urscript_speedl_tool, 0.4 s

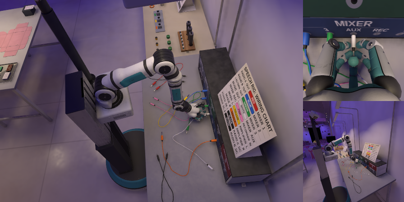R 189 1336 704, 67 74 4, -56 54 -63, 20, tips 0 -25 147, 24 -8 147, 6 7 143, 12 -17 93, -8 -3 142. Base. Camera 2225, -11 84 53, 99 13 0

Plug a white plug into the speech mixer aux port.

speedl(in_tool([0.000, 0.000, 0.000, 0.00, 0.00, 0.00]), a=5)
rq_move(247)
set_thumb([0.000, 0.000, 0.000])
set_index([0.000, 0.000, 0.000])
set_middle([-0.009, -0.013, -0.009])
set_ring([0.000, 0.000, 0.000])
set_little([0.014, 0.004, -0.007])
set_base([0.000, 0.000, 0.000])
